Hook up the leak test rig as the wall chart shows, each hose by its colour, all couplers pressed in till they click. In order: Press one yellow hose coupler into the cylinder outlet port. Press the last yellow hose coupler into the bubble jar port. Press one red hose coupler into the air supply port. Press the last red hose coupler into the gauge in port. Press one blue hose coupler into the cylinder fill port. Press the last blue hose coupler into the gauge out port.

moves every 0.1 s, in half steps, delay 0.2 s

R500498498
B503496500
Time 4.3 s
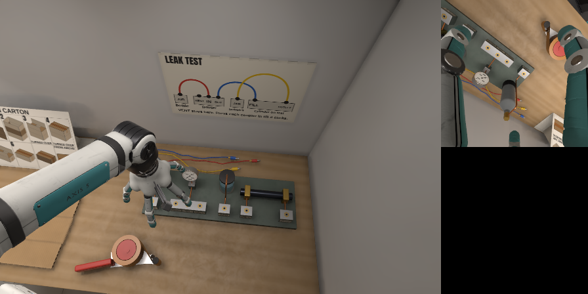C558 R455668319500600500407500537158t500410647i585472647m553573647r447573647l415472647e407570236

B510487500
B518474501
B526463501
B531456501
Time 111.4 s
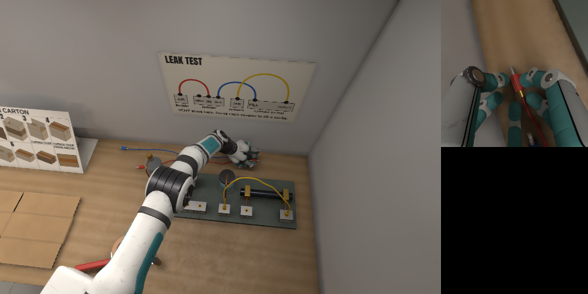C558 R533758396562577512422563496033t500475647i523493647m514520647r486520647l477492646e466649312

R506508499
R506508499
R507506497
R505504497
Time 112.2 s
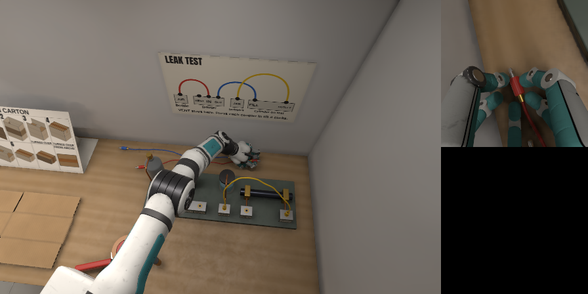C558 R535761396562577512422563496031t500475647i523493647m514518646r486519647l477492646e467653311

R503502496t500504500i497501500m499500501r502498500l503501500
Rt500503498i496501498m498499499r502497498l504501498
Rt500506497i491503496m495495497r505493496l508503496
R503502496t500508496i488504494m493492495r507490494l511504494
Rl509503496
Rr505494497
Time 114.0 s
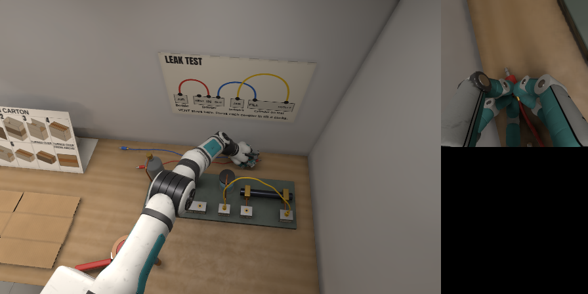C558 R535762396562577512422563496012t500486644i510496642m510510643r490510644l490496642e467654311

Ri496502498m494495497r507495497l504502498
hold
hold
Rt500500501i500500501m496499499r504498499l499500501
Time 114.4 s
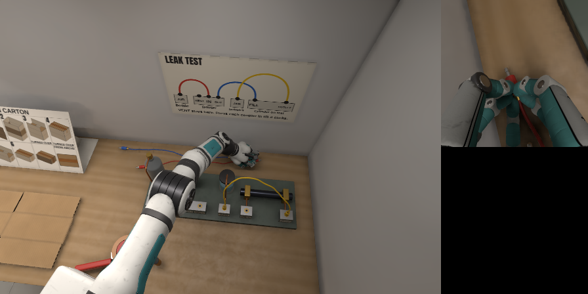C558 R535762396562577512422563496011t500487644i509497642m510509644r490510644l491497642e467654311

Rr504498498
Rt500501500i499501500m495498498r505498498l500501500
Rt500503499i497502499m494496497r506496497l503501499
Rt500504498i496502497m493495496r507495496l504502498
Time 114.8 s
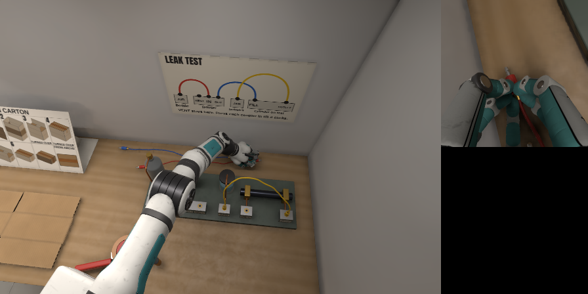C558 R535762396562577512422563496012t500486645i510496644m510510645r490510645l490496643e467654311

Rt500505497i495502496m493494495r508494495l505502497
Rt500503498i497502498m494495497r507495496l503501499
Rt500502500i499501500m495498498r505497498l500501500
Rt500501500
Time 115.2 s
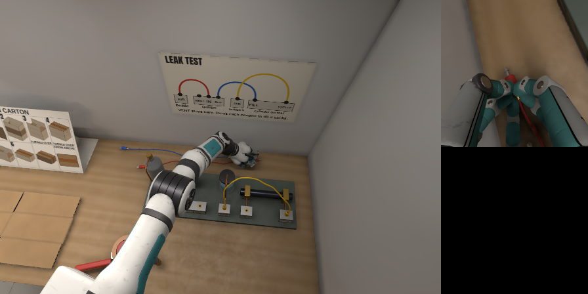C558 R535762396562577512422563496011t500487644i509497643m510509645r490509645l491497643e467654311

Rt500502499m495497497
Rt500504498i497502498m494496496r507495496l503501498
Ri495502498m493495496r507494496l504502498
R499494496t500505498i494502497m492494496r508493495l505502498
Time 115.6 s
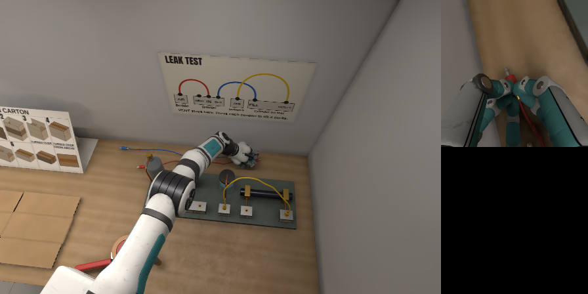C558 R535762396562577512422563496011t500487645i509497644m510510645r490510646l490497643e467654311

R499488496t500502499i498501499m495497498r506497497l501501500
R499482496t500497502i506499503m499503502r501503501l495498504
R499480496m499504501r502504501
R499478494m498504501
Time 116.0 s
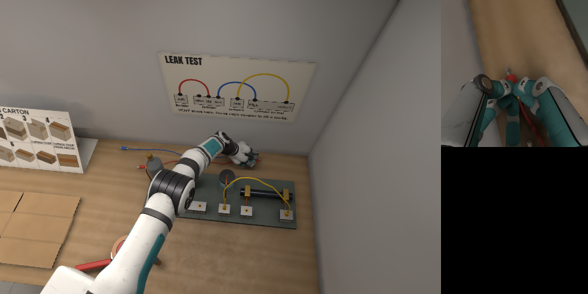C558 R535761396562577512422563496011t500487645i509497644m510510646r490510646l491497644e467652311

R499476494i502499501m497502500
R501474494r503501500l499500500
R501476494m496500499
R501484494m496499499
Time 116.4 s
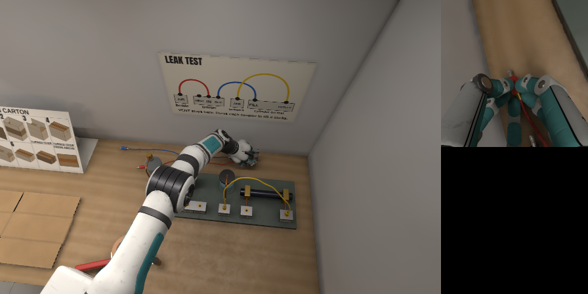C558 R535756395562577512423563496017t500485647i514496646m511514648r490513647l487495647e467647311

Rr504499499
Rm496498498r504498498
Rm495498498
Rr505498498
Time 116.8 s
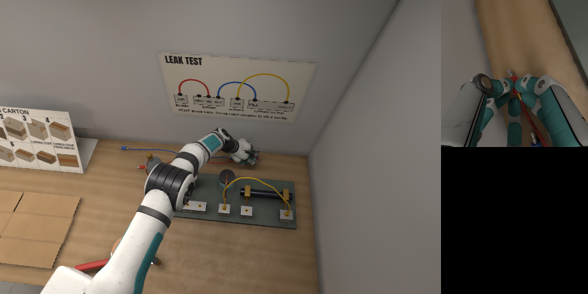C558 R535754395562577512422563496018t500485647i514495646m510514648r490514648l486495647e467644311

Rm495498498r505498498
Rm495497498
Rt500501500r505497498
R500496498t500504500i497501500m495496499r504496499l503501500
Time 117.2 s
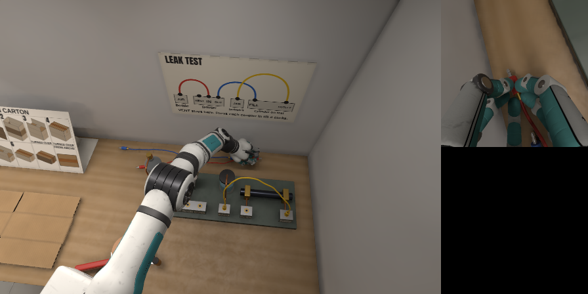C558 R535754395562577512422563496017t500485647i514495646m510513647r490513647l486495647e467644311

R500494498t500504498i496501498m496496497r504496497l504502498
Rt500507496i491503495m493492494r508492494l509503495
R501496496t500509495i488504493m490489492r511489492l513504493
Rr510490493
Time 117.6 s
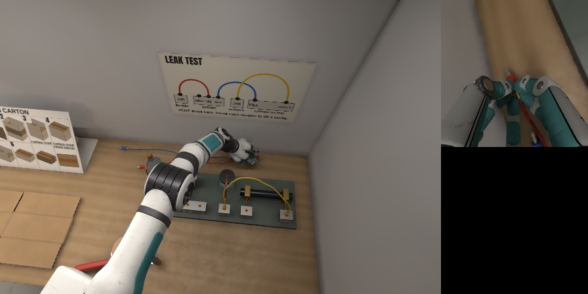C558 R535753395562577512422563496011t500488646i512496646m510510647r490511647l488496646e467643311

hold
Rm490491493
hold
R499488496
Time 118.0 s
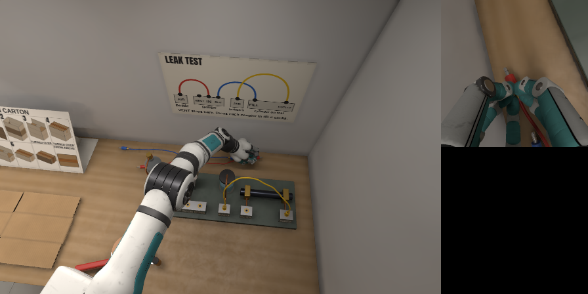C558 R535753395562577512422563496008t500490645i509497645m509509646r491509646l491497645e467643311

R495474493498500498500
R492454490497500495500
R488436489497498493500
R486426489498498491500
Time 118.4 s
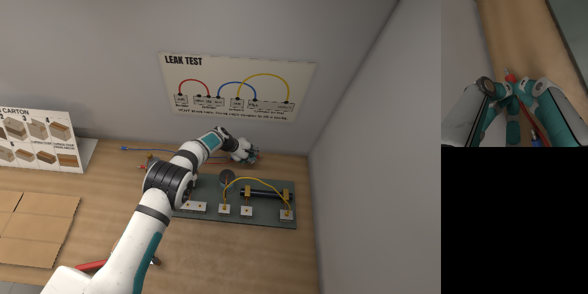C558 R534750394563577511423564496008t500490645i509497645m509508646r491509646l491497645e467640311

R486424489496500491500
R486424489496500491500t500503499i495502498m493495496r507495496l505502497
R486422487496498491500
R484420487496498487500t500504498i494502497m492494495r507494495l506502496
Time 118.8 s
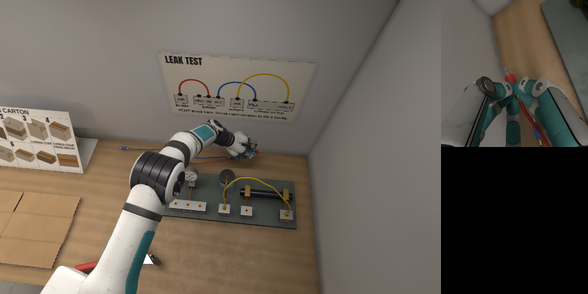C558 R531732392568572510428569493008t500490646i510497645m510509646r491509646l491497645e462624309

R482420486502496482500t500506497i492503495m491492494r508492494l508502495
R484424487504494478500t500507496i491503494m491491493r509491493l509503494
R487424485505494476500t500507496i490503494m490490493r510490493l510503494
R487424485505494476500
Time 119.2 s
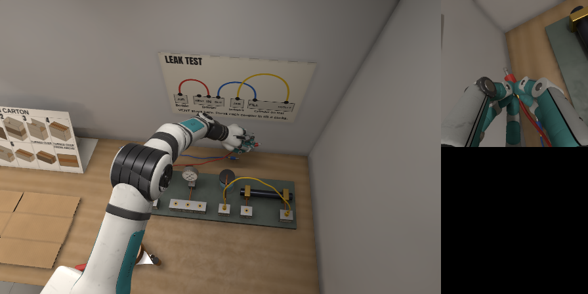C558 R528715390576563513437577491008t500490646i509497645m509509647r490509647l491497645e458611306

R487422485505492476500
R487422485505492474500m490491492
R486424487505494474500t500507496
R486426489505494474500
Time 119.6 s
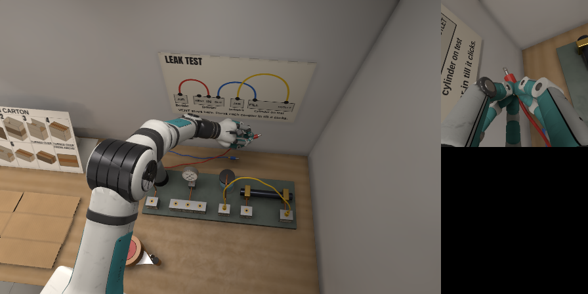C558 R525698387586548520453588491008t500490646i509497645m509508647r491509647l491497645e453600301

R486428489505492474500
R486428489505492476500
R485426491506494479500
R485426491506494481500
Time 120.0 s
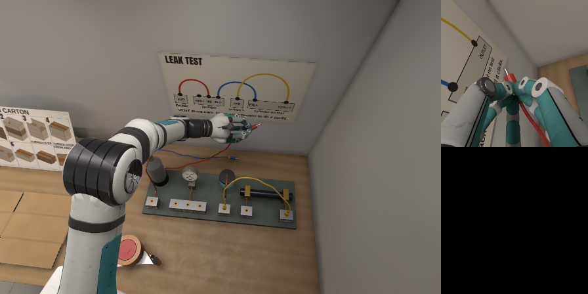C558 R522684386591533525469595491007t500490646i509497645m509508646r491509647l491497645e450595297

R484426489506494481500
R484424487507494483500
R486420487507494483500
R486420489507494483500
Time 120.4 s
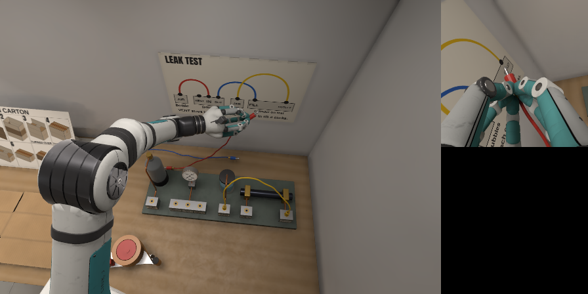C558 R518668385593518531483598494007t500490646i509497645m509508646r491509647l491497645e447588292

R483424493505494483500
R485436495505494485500
R489450496504496489500
R494468497504498493500
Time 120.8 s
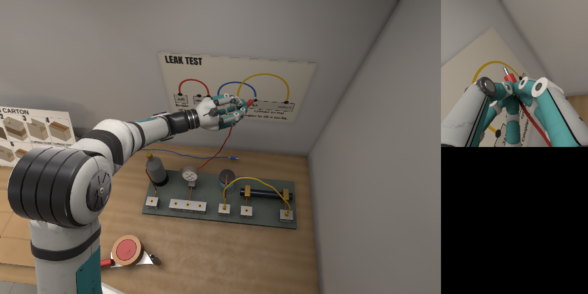C558 R514651383593505536495600498007t500490646i509497645m509508646r491509647l491497645e444581285

hold
hold
hold
hold
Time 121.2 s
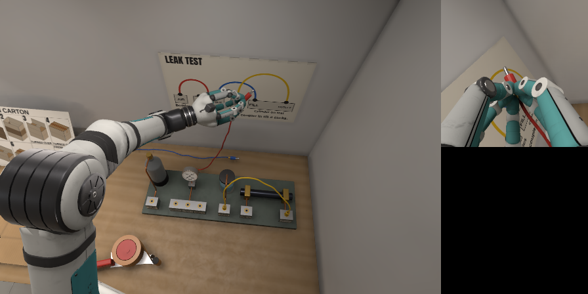C558 R513646383593500538500600500007t500490646i509497645m509508646r491509647l491497645e443579283

hold
hold
R495492495
R484486497
R472478497500500498500
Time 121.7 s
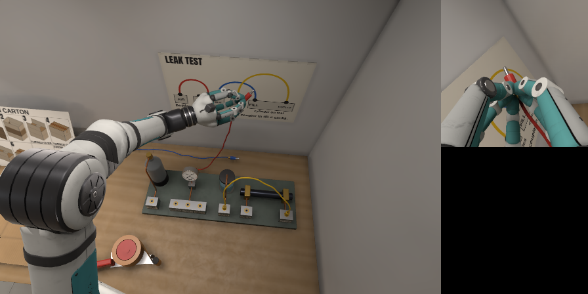C558 R513646383593500538500600500007t500490646i509497645m509508646r491509647l491497645e443579283

R464472499
R463470501500500498500
R465468499
R469468500502500498500
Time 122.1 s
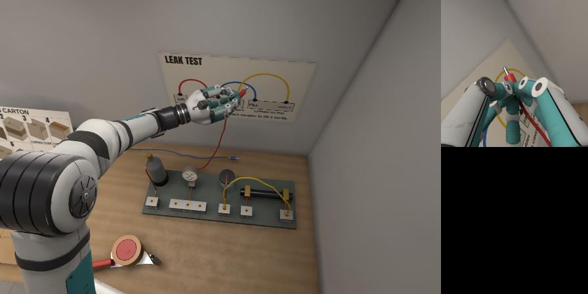C558 R507642383593499538501600500007t500490646i509497645m509508646r491509647l491497645e441577281

R474466499
R478464500500500498500
R482464497500500498500
R487466495
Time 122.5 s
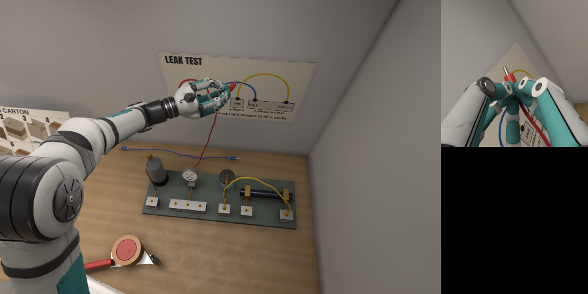C558 R500635384593498538502600501007t500490646i509497645m509508646r491509647l491497645e438575279

R491464494
R495462493t500506497i492503496m491492494r509492494l508503496
R498460491t500504498i495502497m493495496r507494495l506502497
R500458492
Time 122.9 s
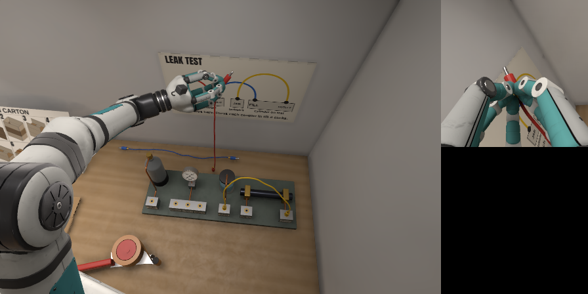C558 R497627384593497538503600501007t500490646i509497645m509508646r491509647l491497645e436572274

R500458490t500499501i501500501m497501500r503500500l499500501
R500458490m496500499r504500499
R500458492
R501458494m499499499r501499499
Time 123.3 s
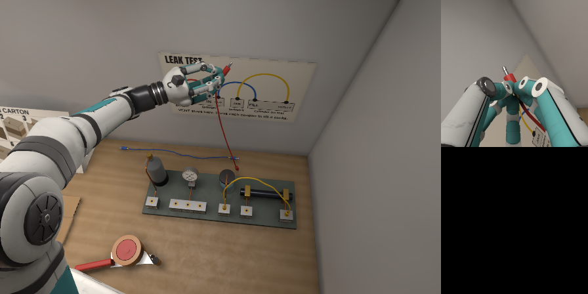C558 R496619383593497538502600501009t500488647i511497646m508510647r492510647l490497646e436570269

R501458494
R501456494
R501452496
R501452496
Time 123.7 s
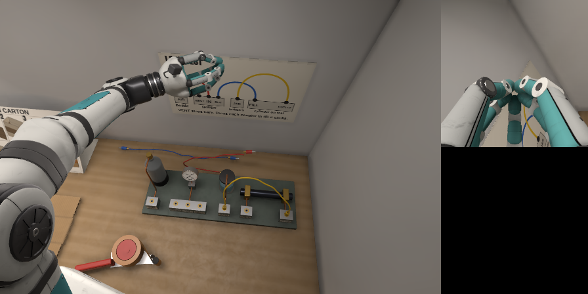C558 R496611382593497538503600501009t500488647i511496647m507510647r493510647l489497647e436568266

R501454496
R501460496
R501468496
R501482496
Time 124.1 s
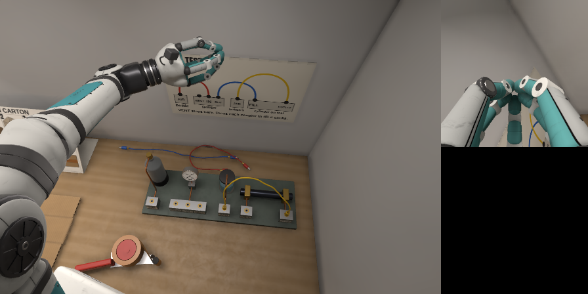C558 R496601382593497538502600501009t500488647i511496647m507510647r493510647l489497647e436567263

hold
hold
hold
R501520496499502504500t500500499i500500499m500499500r500499500l499500500
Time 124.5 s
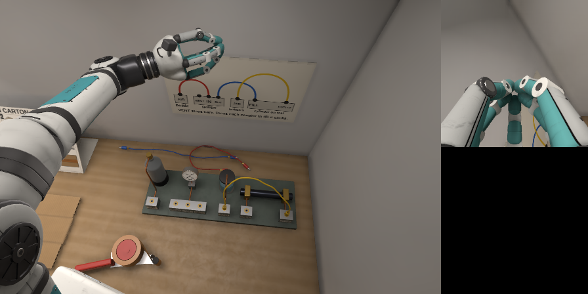C558 R495597382593497538503600501009t500488647i511496647m507510647r493510647l489497647e436566261

R500546498498506508500i501500500m501500500r499500500l499499500
R501572504495508513500t500498500i502499500m501502500r499501500l498499500
R500588508493510517500t500499500i501500500m500501500
R500594508492512519500t500496500i504499500m502503500r498503500l496499500
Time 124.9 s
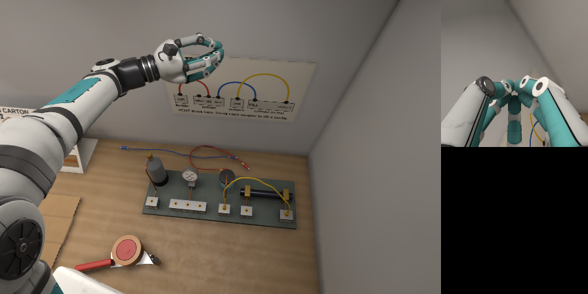C558 R495602382593500536500600500010t500487647i512496647m507510647r492510647l488496647e436567264

R501594506492512521500t500499500i501500500m501501500r500501500l499500500
R500594508494512521500t500496500i504499500m503503500r498503500l496499500
R498598508494512521500t500499500i501499500m501501500r499501500l499500500
R498600508492512521500t500496500i504498500m503503500r497504500l496499500
